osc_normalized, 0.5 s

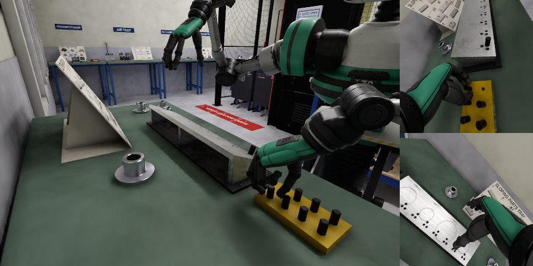R 380 -420 253, -2 1 -100, 100 -1 -2, 96, tips 15 -12 123, 21 106 124, 4 106 125, -13 107 122, -28 104 102. L 483 -60 36, 1 0 -100, -26 97 0, 19, tips 15 -30 124, 24 -64 125, 7 -64 125, -10 -40 66, -21 -39 60. Base. Camera 845 76 307, -67 -64 -38, -69 72 1

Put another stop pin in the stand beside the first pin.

[0.000, 0.000, 0.000, 0.000, 0.000, 0.000, -1.00, 0.000, 0.000, 0.000, 0.000, 0.000, 0.000, 0.000, 0.000, 0.000, 0.000, 0.000, 0.000, 0.000, 0.000, 0.000, 0.005, 0.000, -0.001, 0.000, 0.000, 0.000, 0.79, 0.000, -0.031, 0.000, 0.000, 0.025, 0.000, 0.000, 0.032, 0.000, 0.000, 0.000, 0.000, 0.000, 0.000, 0.000, 0.000, 0.000, 0.000]
